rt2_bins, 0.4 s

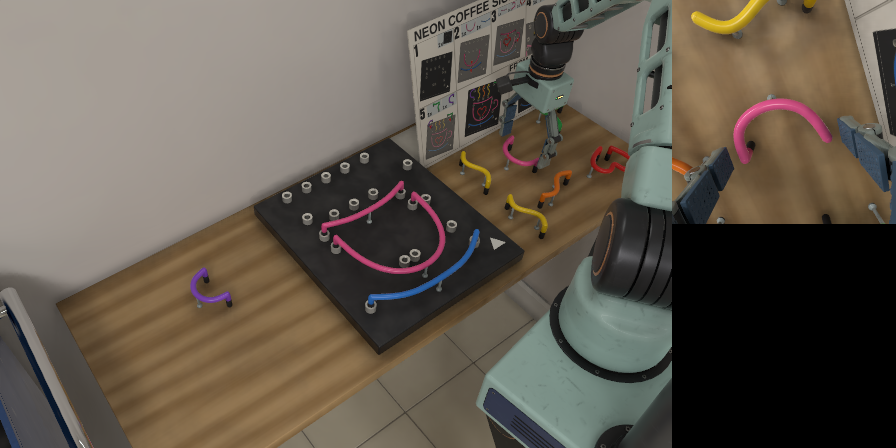R 411 -429 807, 0 0 -100, 97 -23 0, 105. Base. Camera -51 547 1695, 48 -46 -75, -69 -72 0

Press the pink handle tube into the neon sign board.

0 128 128 122 128 128 128 61 128 128 128
